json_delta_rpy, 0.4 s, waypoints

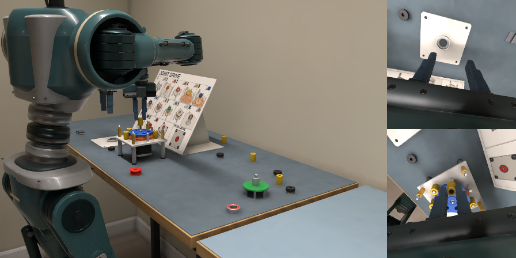R 388 151 136, 0 0 -100, 91 -42 0, 17. L 386 370 132, 0 0 -100, 17 98 0, 56. Base. Camera -480 -1050 455, 67 71 -24, 73 -69 0

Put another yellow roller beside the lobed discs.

{"right": {"position": {"x": 0.6, "y": 0.4, "z": -8.5}, "grip": 0.10}, "base": {"forward": -0.1, "left": 0.1, "turn_left": 0.0}}
